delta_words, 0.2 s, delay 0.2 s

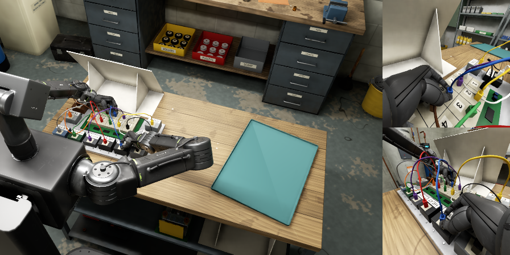R -246 1147 921, -66 75 -9, -14 -1 99, 0, tips 12 31 104, 14 49 105, 6 38 53, -9 36 46, -19 36 43. L -312 1162 1126, 49 68 -55, -71 -5 -70, 0, tips 10 -32 104, 14 -50 105, 6 -38 53, -9 -36 47, -18 -35 43. Base. Camera 1214, 3 74 67, 100 -5 0

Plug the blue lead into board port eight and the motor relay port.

R up 1 near 1 tipaway 0 open 1t500499500i500501500m500500501r500500501l500500500 L up 1 near 1 tipaway 0 open 2t503507501i500496500m500502507r500503506l501503505 B500500500
